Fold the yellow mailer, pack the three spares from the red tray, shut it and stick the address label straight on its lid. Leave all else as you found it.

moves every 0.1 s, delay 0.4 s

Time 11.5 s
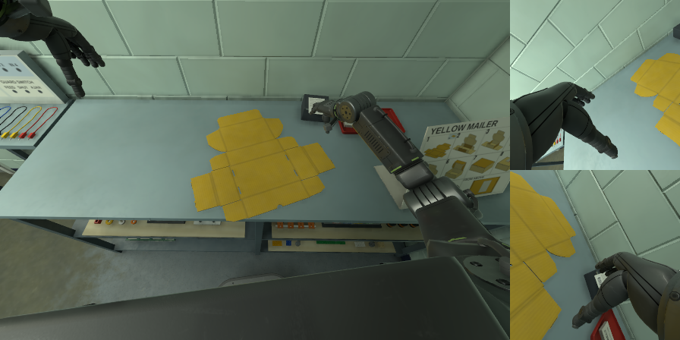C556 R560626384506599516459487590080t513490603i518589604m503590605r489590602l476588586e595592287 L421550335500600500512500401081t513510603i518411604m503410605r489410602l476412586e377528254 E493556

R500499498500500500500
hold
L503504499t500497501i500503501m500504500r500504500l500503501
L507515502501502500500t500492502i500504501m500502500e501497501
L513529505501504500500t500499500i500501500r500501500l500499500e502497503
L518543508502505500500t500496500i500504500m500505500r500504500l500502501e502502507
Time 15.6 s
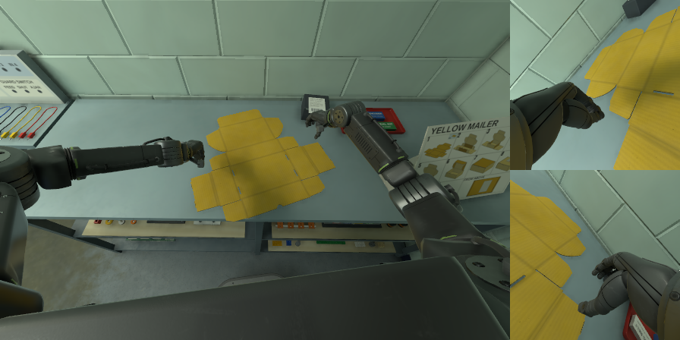C556 R555640387497600508465492593046t513509605i518567606m503570605r490570602l477569593e586595291 L448646356501600509483509402000t512458602i518460605m506458605r489458603l476456592e396567284 E493556

R494528507t500504500i500493500m500494500r500494500l500495500 L498519498
R495527504t500504500i500493500m500495500r500494500l500494500 L499517497
R497522501501500500500t500505500m500495500 L500514497
R498518498t500506499i500493499m500494499r500494500l500494500 L500511498
R498511495t500506500m500494500r500494500l500494500 L501507497
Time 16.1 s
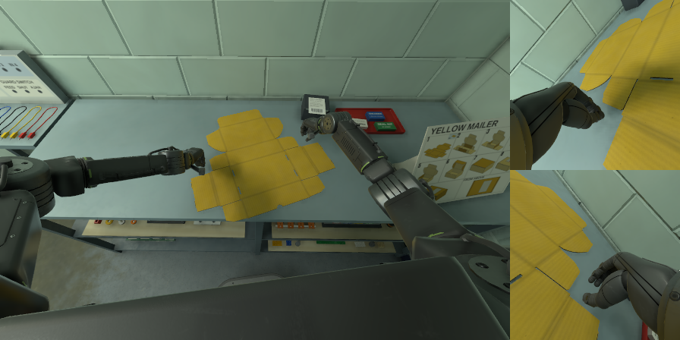C556 R552653392497600507465492593018t513522605i518552606m503554605r490554602l477556592e576597296 L446656356501600509483509402000t512458602i518460605m506458605r489458603l476456592e399572284 E493556

R497505491t500505500m500495500r500494500l500494500 L502502496
R495503483t500504500m500496500 L502501494
R495503476500501500500t501504500i500499500 L502501493
R495502467t502503501 L500500491
R497502460500502500500t502504499i500495499m500497499 L497500489500501500500
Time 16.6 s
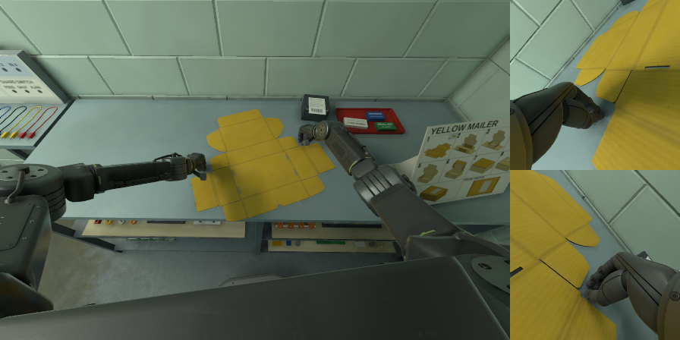C556 R551661392496600508465491593000t511532604i518542605m503544605r489544603l476546592e572598297 L446662355501600509483509402000t512458602i518460605m506458605r489458603l476456592e400576284 E493556

R498502455499502500500t504518491i499487494m501493496 L494500487
R499502454499503500500t505525486i498482492m501490495 L492500486500502500500
R499501455t506532479i496480489m501488494r500499500l500499500 L491500486500503500500
R498501456499502501500t505526484i496486492m500489495r500496500l500496500 L490500486i497519489m498511494r500501500l500501500
R497501456499502501500t505519490i498489494m500490496e520505468 L491500486500503500500t505472481i497518490m498510495r500502500l500502500
